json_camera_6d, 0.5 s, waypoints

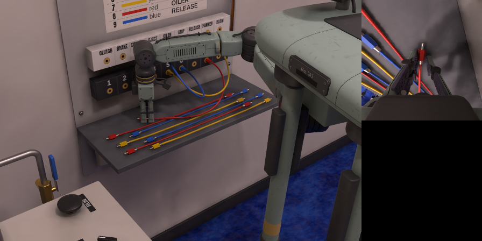R -118 -17 1577, 0 81 59, -7 -59 80, 19. Base. Camera 1637, -1 -85 -53
{"arm": {"position": [-0.118, -0.017, 1.577], "rotation": [-0.998, 0.038, -0.059, -0.070, -0.590, 0.805], "gripper": 0.019}, "base": [0.000, 0.000, 0.000]}

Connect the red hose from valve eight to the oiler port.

{"arm": {"position": [-0.118, -0.017, 1.577], "rotation": [-0.998, 0.038, -0.058, -0.069, -0.590, 0.804], "gripper": 0.000}, "base": [0.000, 0.000, 0.000]}
